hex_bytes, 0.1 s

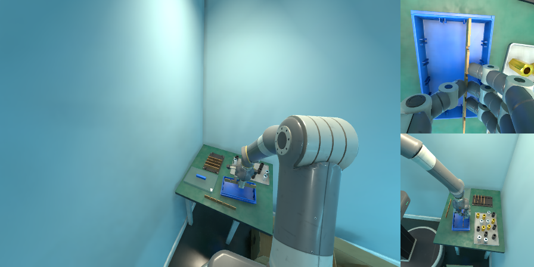R 253 753 477, 3 99 10, 28 -11 96, 0, tips 0 -13 176, 30 8 178, 0 8 178, -30 8 178. Base. Camera 1637, 0 62 79, 100 0 0

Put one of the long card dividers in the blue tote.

80B7FC80D800800800FFC800800800800800800800800800800800800800800800
